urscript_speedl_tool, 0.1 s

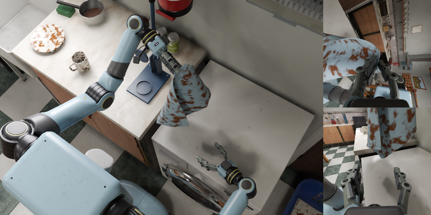R 111 1300 390, -61 28 74, 78 0 63, 83. L -3 969 597, 63 32 -71, 1 -91 -41, 3. Camera 1432, -6 90 42, 100 7 0

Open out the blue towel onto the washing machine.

speedl(in_tool([0.000, 0.000, 0.000, 0.00, 0.00, 0.00]), a=5) # right
rq_move(50) # right
speedl(in_tool([0.000, 0.000, 0.000, 0.00, 0.00, 0.00]), a=5) # left
rq_move(241) # left
